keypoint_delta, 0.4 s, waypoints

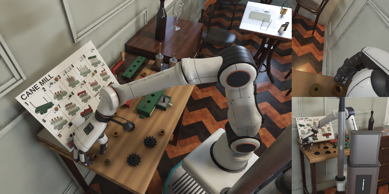R -211 769 385, -1 100 -1, -78 -2 -63, 39, tips 21 36 176, 34 97 178, 9 97 178, -14 57 94, -31 56 84. Camera 792, 0 73 69, 100 0 0

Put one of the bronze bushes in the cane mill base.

R501499500490499492510500508t500505500i500497500m500498500r500500500l500500500
